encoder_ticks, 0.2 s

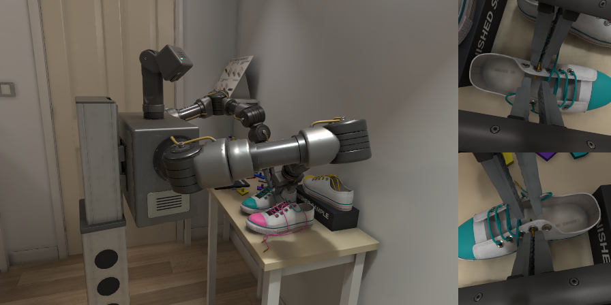R joints 106 31 -110 113 -36 4 -96, 516 -50 87, 13 60 -79, 99 -3 13, 3. L joints 107 16 -102 105 -55 7 90, 517 -4 101, 12 -39 -91, -99 3 -14, 12. Torso joints 608. Base. Camera -154 -898 507, 45 86 -25, 89 -46 4
3249,2405,792,3336,1638,2099,954,3,3267,2229,887,3242,1419,2124,3066,12,608,0,0,2048

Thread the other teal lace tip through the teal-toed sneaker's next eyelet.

3249,2404,791,3335,1638,2098,954,6,3252,2220,882,3235,1424,2108,3062,12,608,0,0,2048
